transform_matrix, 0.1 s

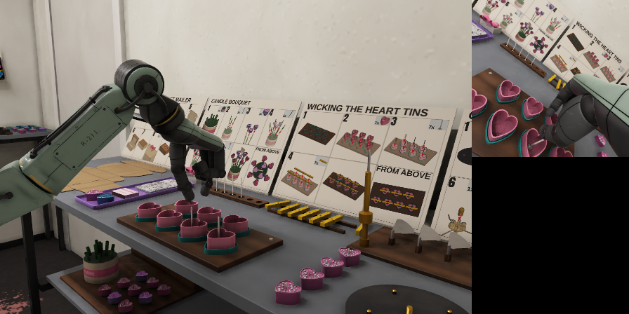R 484 -96 104, 6 0 -100, 100 0 6, 9, tips 20 36 148, 21 76 150, 8 52 89, -13 49 79. Base. Camera -26 -736 329, 68 71 -19, 72 -70 0
matrix: 0.000 0.998 0.061 0.484 1.000 0.000 -0.002 -0.096 -0.002 0.061 -0.998 0.104; gripper: 0.009; thumb: 0.020 0.036 0.148; index: 0.021 0.076 0.150; middle: 0.008 0.052 0.089; ring: -0.013 0.049 0.079
base: 0.000 0.000 0.000

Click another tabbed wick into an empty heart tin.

matrix: -0.001 0.998 0.063 0.520 1.000 0.001 -0.001 -0.079 -0.002 0.063 -0.998 0.105; gripper: 0.008
